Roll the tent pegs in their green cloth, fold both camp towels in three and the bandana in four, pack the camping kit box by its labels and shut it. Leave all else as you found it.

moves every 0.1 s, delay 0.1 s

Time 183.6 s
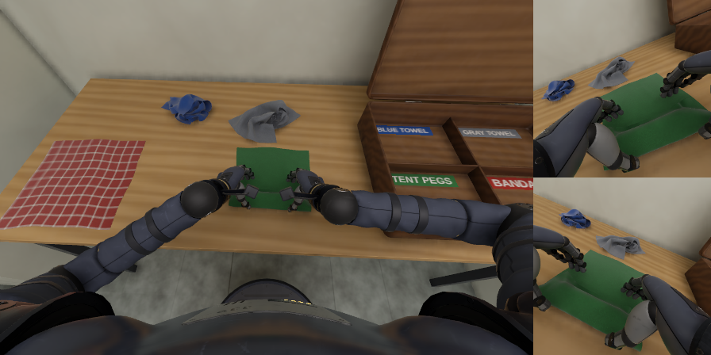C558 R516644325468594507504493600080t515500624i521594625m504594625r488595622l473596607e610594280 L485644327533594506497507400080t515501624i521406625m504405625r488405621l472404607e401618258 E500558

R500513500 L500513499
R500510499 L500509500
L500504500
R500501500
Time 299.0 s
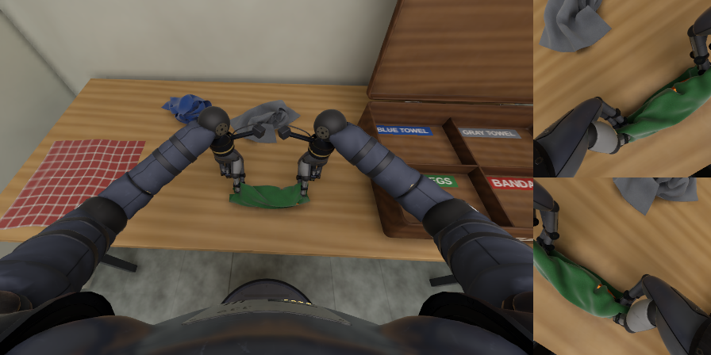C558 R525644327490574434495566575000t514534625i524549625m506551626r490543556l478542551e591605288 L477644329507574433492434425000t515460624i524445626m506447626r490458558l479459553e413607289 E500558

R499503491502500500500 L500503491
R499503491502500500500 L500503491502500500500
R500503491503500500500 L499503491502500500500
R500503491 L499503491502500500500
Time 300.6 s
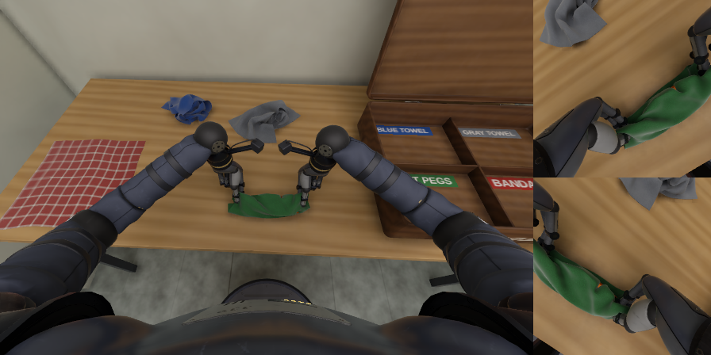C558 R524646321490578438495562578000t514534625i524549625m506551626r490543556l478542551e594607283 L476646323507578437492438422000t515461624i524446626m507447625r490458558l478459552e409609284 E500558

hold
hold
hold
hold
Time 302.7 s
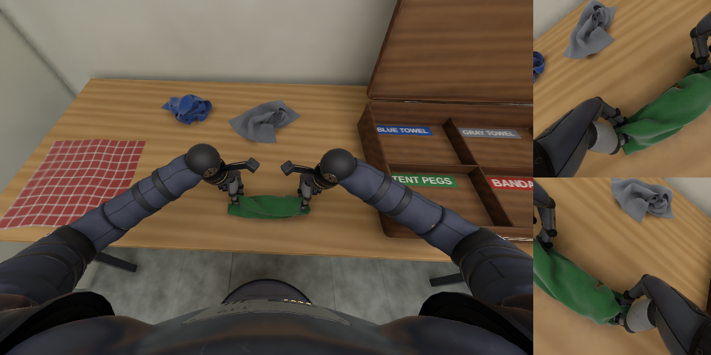C558 R525650320488592461494538592000t514534625i524549625m506551626r490543556l478542551e601608274 L476649322510592461490462408000t515460624i524446625m506448625r490457556l478458551e401610276 E500558

R500501501500500500500
hold
L500503498500500500500m500506497
R501499500502500500500t502510496i499500499m500500498r500499502l500499501 L499503498502500500500t500496498i499500499m501499499r500501501l501501501
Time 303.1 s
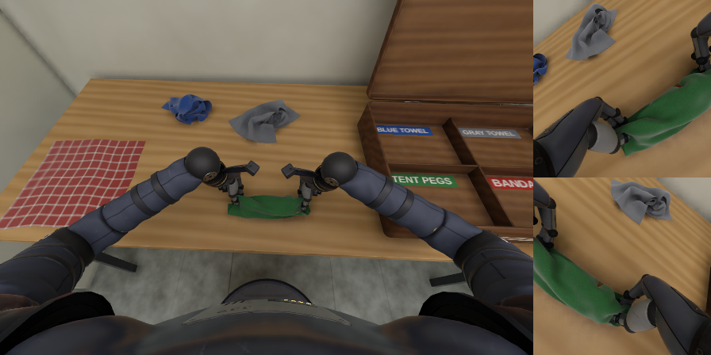C558 R525650320488592462494538592000t514534625i524549625m506551626r490543556l478542551e601608274 L476649322510592462490463408000t515460624i524445626m505448625r490457556l478458551e401610275 E500558

R502499500505500500500t501494499i502516502m500515500r500499504l500499503 L498502499504500500500t500512500i500487500m501485500r500502503l501502505
R502499500505500500500t501482499i500529501m500526500r500498508l501497506 L498502499504500500500t500524500i501478500m500475500r500502505l500501505
R501499499505500500500t500478500i500527499m500523500r500499505l501499505e506497497 L498501499505500499500t500526501i500477500m500477501r500502508l500501504
R501499500505500501500t500485500i499517498m500514499 L497500500505500499500i500478500m500487500
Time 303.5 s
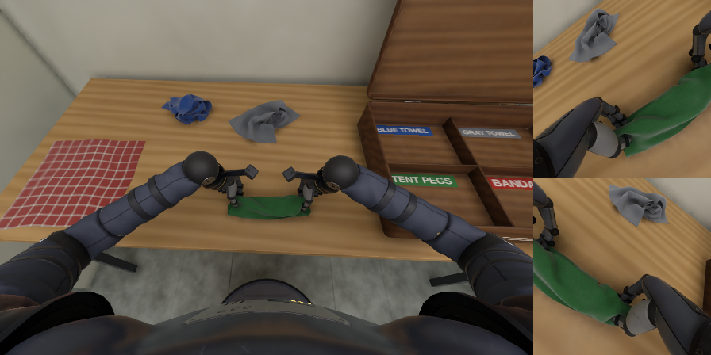C558 R526649320488594467494532595031t515524625i525569627m506571626r490541562l479539555e603607272 L475649322511594467490468406029t515476624i524434625m506429625r490459561l478460556e398611273 E500558

R502499501505500501500i499506499r500500502l500500502 L497501501505500500500t500506500i499482500l500500502
R502499500504500500500m500502500l500499502 L497502501i499487500l500500502
R503500500r500500502l500500502
L498502501
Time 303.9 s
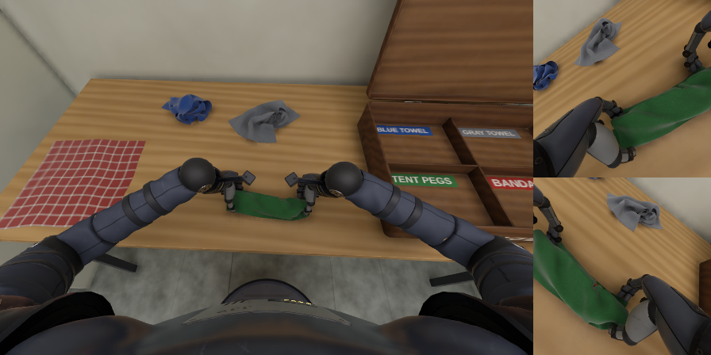C558 R526649320488596474494526596051t515514624i524579625m507579625r490541564l478539558e605607271 L474649322511596473489474404052t515486624i524418625m506421625r490460566l478460558e397610271 E500558

Rr500499501 Li499495500l501500501
Rr500499501l501500501 Li500496501
Li500497501l501501501
Li500498501
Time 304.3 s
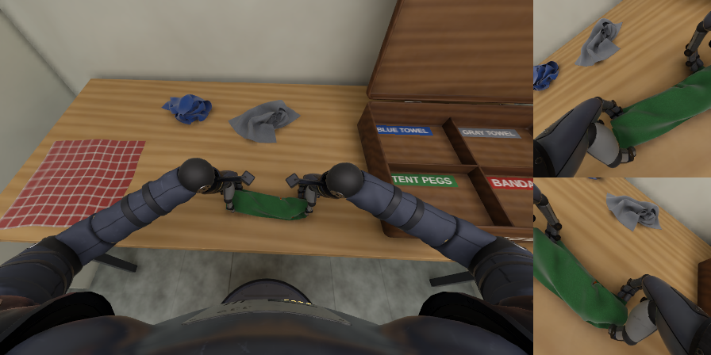C558 R527649320488596474494526596051t515514624i524579625m507580625r490540566l479539560e605607270 L474649322511596473489475404052t515486624i523417625m506420625r490460566l479460559e397610271 E500558

R502498500 L497500501500499500500i500499500
R504495500501500500500 L495497500501499500500
R505493500502500500500 L493495500502500500500i499500500
R505493499503500500500 L494494500502500500500i500501500
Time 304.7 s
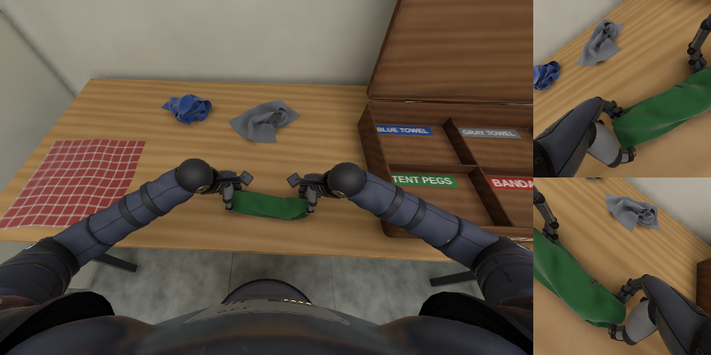C558 R528648320488596475494525597051t515514624i524579625m507580625r490540566l479539560e607606269 L473648322512596475489476404052t515486624i524417625m506421625r490460566l479461560e395609269 E500558

R506494499 L494493500502500500500i500503500
R506494499502500501500 L494493500502500500500i501504500
R505494499502500501500 L494494500502500500500
R506494499502500500500 L495494500502500500500
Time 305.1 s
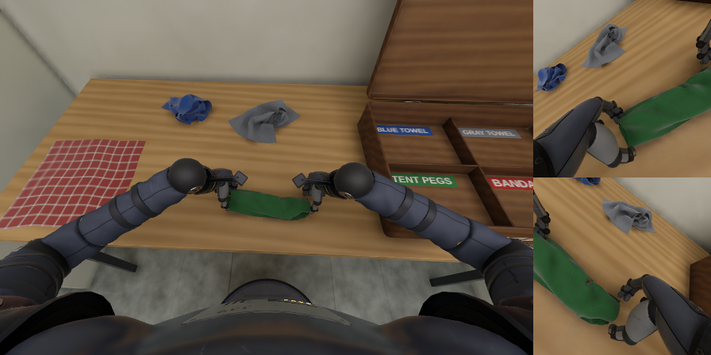C558 R530645320487597478494521598051t515514624i524579625m507580625r490540566l479539560e610604268 L470645322512597478489479403050t515486624i524420625m506421625r490460566l479461560e392608268 E500558

R506493500503500500500 L495493500502500500500
R505493500 L494494499502500500500
R504496499501500500500 L496496499
hold
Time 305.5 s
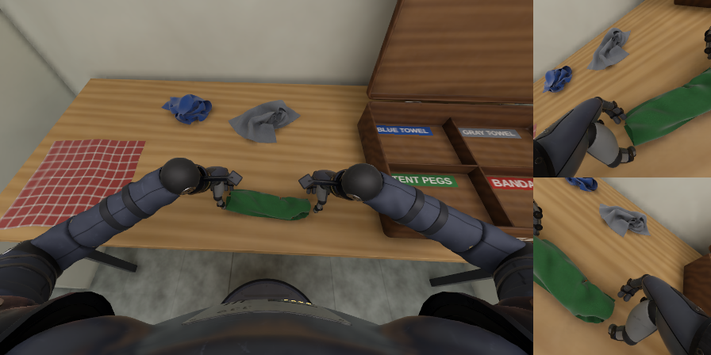C558 R533642320487597481494518598051t515514624i524579625m507580625r490540566l479539560e612602266 L468642322512597481489482402050t515486624i524421626m506421625r490460566l479461560e390606267 E500558

R500500500
hold
R500500500500499500500 L500500500
R502497500502495499500 L497499500502505500500
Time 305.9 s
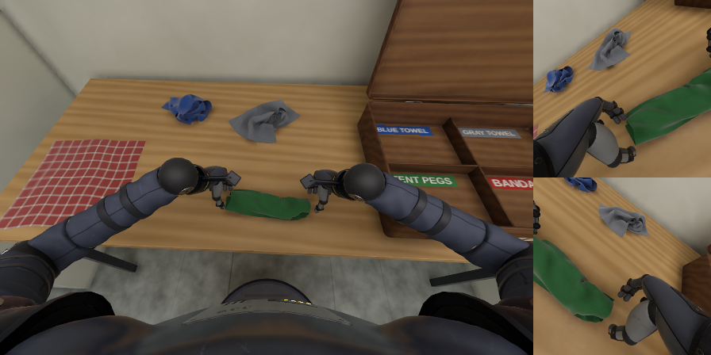C558 R533642320487597481493518598051t515514624i524579625m507580625r490540566l479539560e612602266 L468642322512597481489482402050t515486624i524421626m506421625r490460566l479461560e390606267 E500558

R504494499504489499500 L493497500504511500500
R506493499504486499500 L491495500504514500500
R506492499504485499500 L492495500504515501500
R506492500504486499500 L492496500504515501500
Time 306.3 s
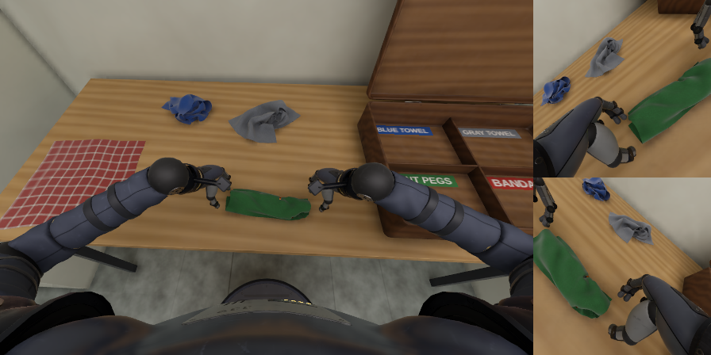C558 R535639320492599485475512596051t515514624i524579625m507580625r490540566l479539560e617597265 L464640323507599485470488405050t515486624i524421626m506421625r490460566l479461560e384601266 E500558

R506492500504486500500 L492496500504515500500
R506492499504485500500 L491495501505515500500
R506492499504485499500 L491495500505515501500
R506493499504486499500 L491495500504515501500
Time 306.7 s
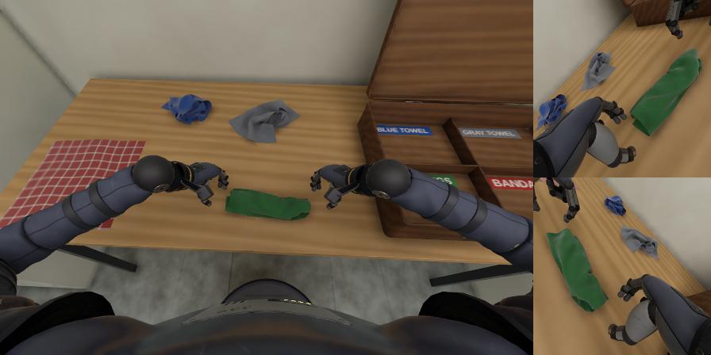C558 R538636320496599490454507589051t515514624i524579625m507580625r490540566l479539560e622590263 L460639323503599490449493414050t515486624i524421626m506421625r490460566l479461560e378595264 E500558

R506493499504486499500 L491496500504515500500
R506492499504486499500 L491496500504515500500
R506492499504486499500 L491496500504515501500
R506492499504485499500 L491496500504515501500
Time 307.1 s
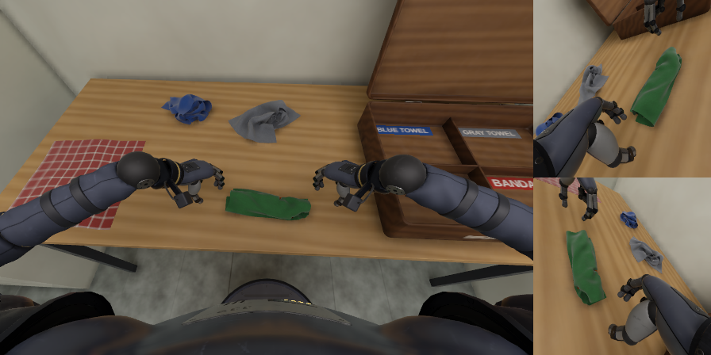C558 R541632320499600496436502577051t515514624i524579625m507580625r490540566l479539560e626584262 L456637323501600496431498428050t515486624i524421626m506421625r490460566l479461560e373588262 E500558

R507493500504486499500 L492496500504515500500
R505495500502491500500 L495497500503510500500
hold
hold
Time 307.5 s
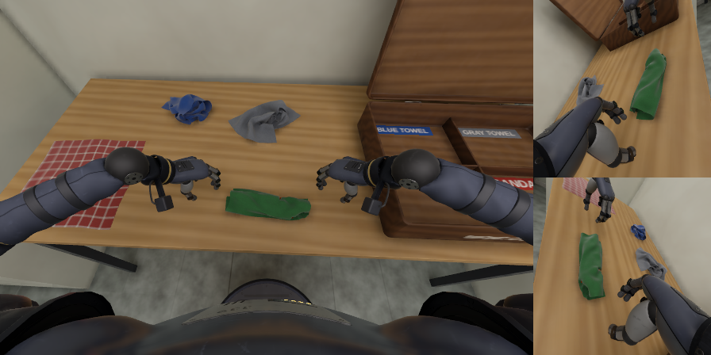C558 R543630320500600500426500567051t515514624i524579625m507580625r490540566l479539560e628580260 L454636323500600500421500439050t515486624i524421626m506421625r490460566l479461560e371585261 E500558

R500500500500500500500
hold
R494498507500502500500 L498496508500498500500
R482494521500507500500 L496489525500494500500
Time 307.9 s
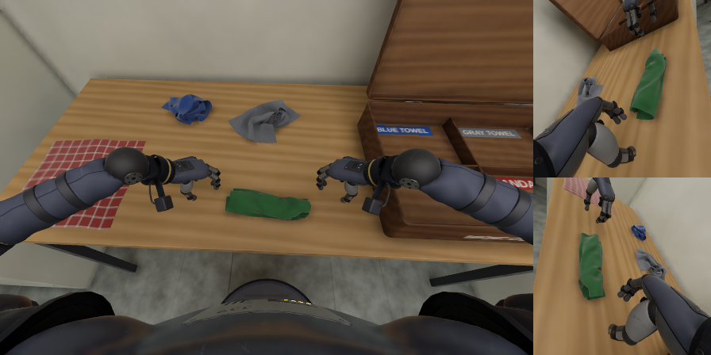C558 R542630321500600500427500568051t515514624i524579625m507580625r490540566l479539560e627581262 L454635325500600500422500438050t515486624i524421626m506421625r490460566l479461560e371585262 E500558

R472491532500510500500 L495483538499490500500
R468489537500511500500 L494482543499488500500
R469488536500512500500 L494481543500488500500e511500524
R469488534501512500500e464513539 L494480541501489500500
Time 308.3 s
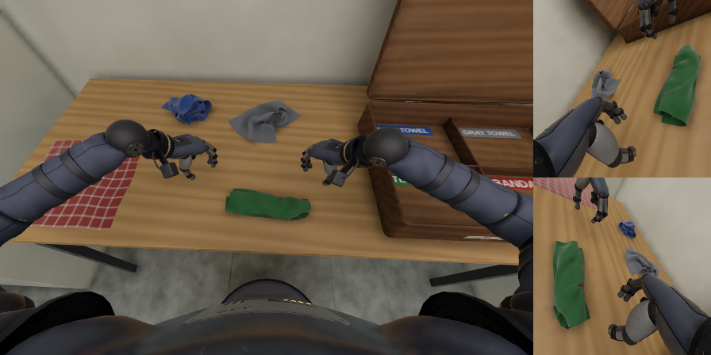C558 R529626335500600499439501579051t515514624i524579625m507580625r490540566l479539560e614592278 L451627342500600499433500426050t515486624i524421626m506421625r490460566l479461560e376586270 E500558

R475490527501509500500 L496484532501491500500
R488495514 L498492516
hold
hold
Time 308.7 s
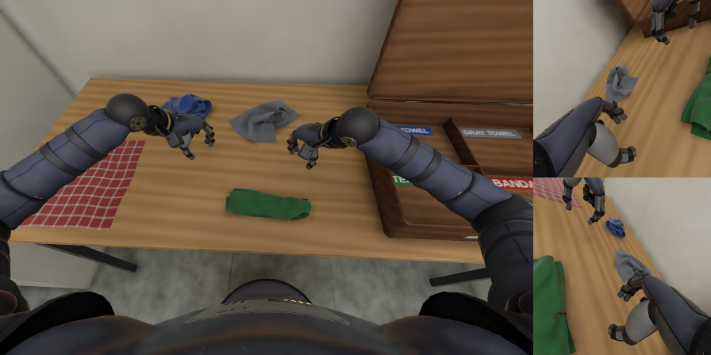C558 R523623343500600500445500584051t515514624i524579625m507580625r490540566l479539560e606594286 L450623351500600500439500420050t515486624i524421626m506421625r490460566l479461560e379586276 E500558

hold
R500500500500501500500
B503500500
B514500500
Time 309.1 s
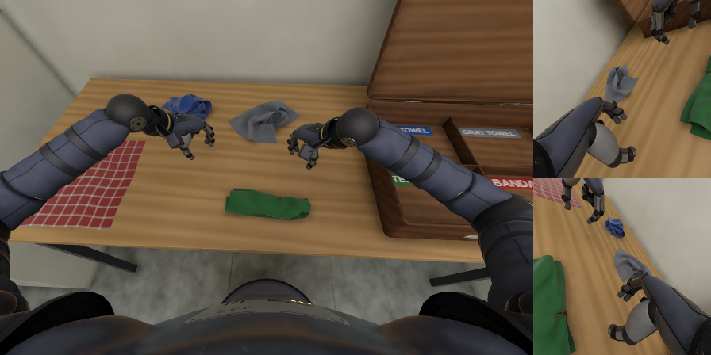C558 R523623343500600500446500584051t515514624i524579625m507580625r490540566l479539560e606594286 L450623351500600500439500421050t515486624i524421626m506421625r490460566l479461560e379586276 E500558

B529500500
B541500500
B546500500
B543500500
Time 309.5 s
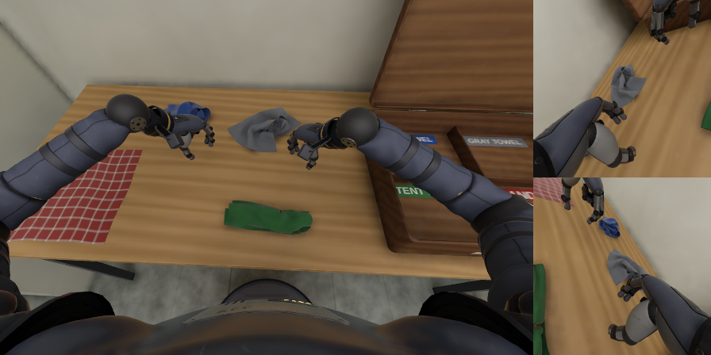C558 R523623343500600500446500584051t515514624i524579625m507580625r490540566l479539560e606594285 L450623350500600500439500420050t515486624i524421626m506421625r490460566l479461560e379586275 E500558

L500499499 B532500500
B516500500
hold
hold
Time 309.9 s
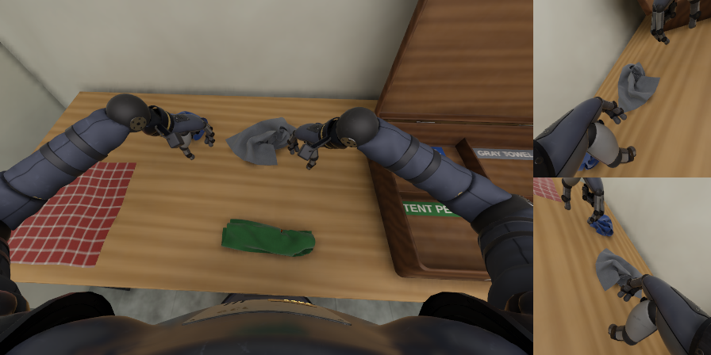C558 R523623343500600500446500584051t515514624i524579625m507580625r490540566l479539560e606594285 L450623351500600500439500421050t515486624i524421626m506421625r490460566l479461560e379586275 E500558

hold
hold
R500501502
hold
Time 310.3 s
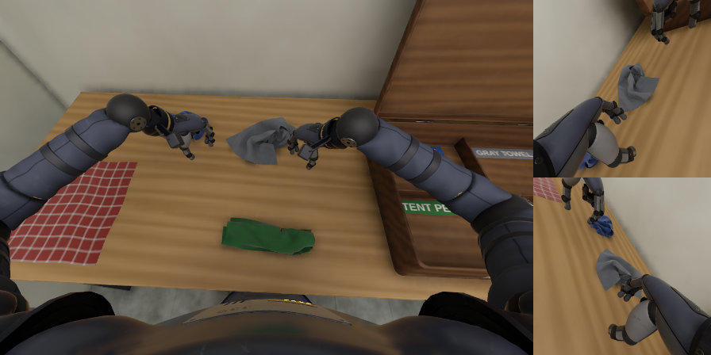C558 R523623343500600500446500584051t515514624i524579625m507580625r490540566l479539560e606594286 L450623351500600500439500421050t515486624i524421626m506421625r490460566l479461560e379586275 E500558

hold
hold
hold
hold
